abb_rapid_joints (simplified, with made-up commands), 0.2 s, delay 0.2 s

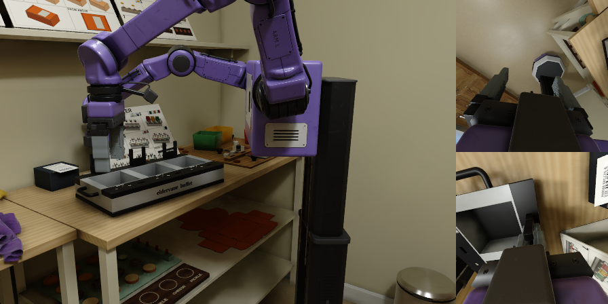R joints 111 -12 -10 56 34 -67 -28, 640 -189 104, 0 0 -100, 71 -70 0, 11. L joints 168 35 2 114 -21 -71 37, 441 340 270, 0 0 -100, 0 -100 0, 94. Torso joints 842. Base. Camera 209 1099 472, -2 -97 -24, -100 2 1
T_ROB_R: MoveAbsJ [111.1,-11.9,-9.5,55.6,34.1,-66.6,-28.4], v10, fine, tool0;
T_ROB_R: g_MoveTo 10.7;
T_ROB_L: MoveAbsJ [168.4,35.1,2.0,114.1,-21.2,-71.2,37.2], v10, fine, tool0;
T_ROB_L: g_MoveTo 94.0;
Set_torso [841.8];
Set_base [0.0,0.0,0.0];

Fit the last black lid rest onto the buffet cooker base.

T_ROB_R: MoveAbsJ [109.9,-11.8,-9.6,54.8,33.9,-66.1,-28.5], v30, fine, tool0;
T_ROB_R: g_MoveTo 0.0;
T_ROB_L: MoveAbsJ [168.2,35.0,2.2,114.0,-21.2,-71.2,37.2], v10, fine, tool0;
